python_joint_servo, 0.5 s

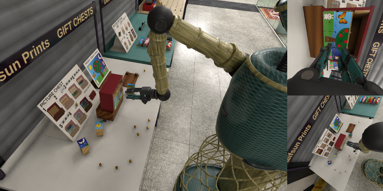R joints 121 -3 -6 134 13 87 112, 675 -314 152, 93 -26 -26, 18 -28 94, 29. Torso joints 704. Base. Camera 621 647 987, -3 -75 -66, -100 0 5
arm.servo_j([2.105, -0.045, -0.104, 2.340, 0.219, 1.512, 1.954])
arm.gripper.move(0.029)
torso.move(0.704)
base.move(0.000, 0.000, 0.000)

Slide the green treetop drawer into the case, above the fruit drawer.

arm.servo_j([2.257, 0.117, -0.118, 2.365, 0.145, 1.144, 2.057])
arm.gripper.move(0.042)
